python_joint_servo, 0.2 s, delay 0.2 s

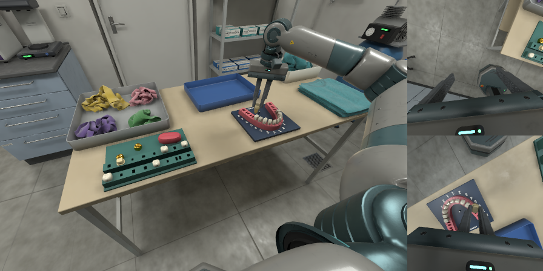R joints 97 72 -85 98 -85 101 -110, 544 -513 137, 0 1 -100, 68 74 1, 19. L joints 116 72 -85 117 112 -113 69, 440 421 264, 0 0 -100, 33 -94 0, 128. Torso joints 630. Base. Head -28 44. Camera 127 -38 520, 64 -33 -69, -46 -89 0
right.servo_j([1.695, 1.256, -1.480, 1.717, -1.490, 1.765, -1.926])
right.gripper.move(0.019)
left.servo_j([2.032, 1.249, -1.477, 2.033, 1.962, -1.970, 1.210])
left.gripper.move(0.128)
torso.move(0.630)
base.move(0.000, 0.000, 0.000)
head.move(-0.481, 0.764)

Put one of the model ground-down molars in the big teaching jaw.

right.servo_j([1.724, 1.283, -1.527, 1.423, -1.557, 1.766, -2.521])
right.gripper.move(0.000)
left.servo_j([2.033, 1.247, -1.477, 2.031, 1.963, -1.973, 1.210])
torso.move(0.629)
head.move(-0.480, 0.763)
